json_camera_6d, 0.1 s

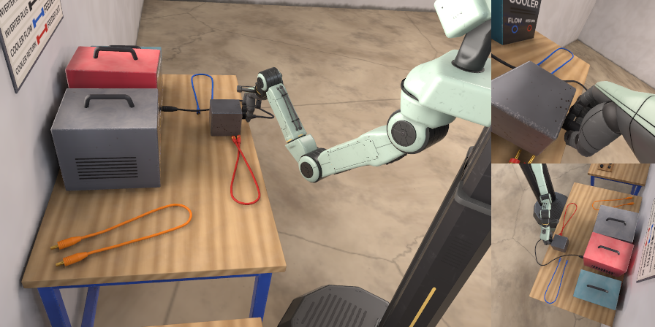R 8 -192 1656, -19 78 59, -11 -61 78, 15, tips 18 41 147, 29 76 149, 8 75 149, -14 51 68. Base. Camera 1725, 8 -79 -61
{"arm": {"position": [0.008, -0.192, 1.656], "rotation": [-0.975, -0.084, -0.204, -0.111, -0.614, 0.781], "gripper": 0.015, "thumb": [0.018, 0.041, 0.147], "index": [0.029, 0.076, 0.149], "middle": [0.008, 0.075, 0.149], "ring": [-0.014, 0.051, 0.068]}, "base": [0.000, 0.000, 0.000]}

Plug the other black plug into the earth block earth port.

{"arm": {"position": [0.001, -0.191, 1.654], "rotation": [-0.975, -0.083, -0.208, -0.114, -0.614, 0.781], "gripper": 0.000, "thumb": [0.024, 0.074, 0.133], "index": [0.028, 0.058, 0.143], "middle": [0.007, 0.058, 0.141], "ring": [-0.014, 0.051, 0.068]}, "base": [0.000, 0.000, -0.001]}
